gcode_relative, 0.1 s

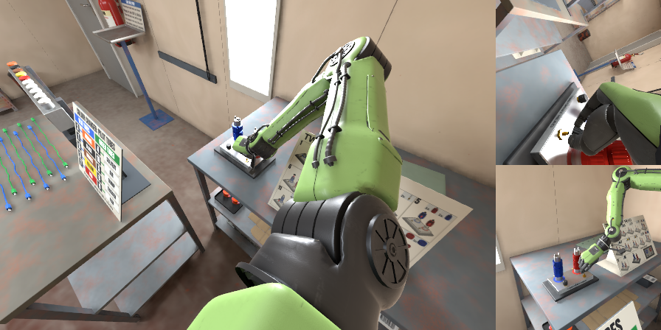R 432 -482 912, 7 -43 -90, 100 5 5, 4, tips 16 33 124, 16 62 125, 6 44 67, -10 41 60. Base. Head -52 50. Camera 97 -61 1490, 40 -51 -77, -79 -61 0

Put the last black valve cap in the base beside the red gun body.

G91 G1 X8.1 Y-2.0 Z5.5 A-1.5 B-0.1 C0.9 S0.3
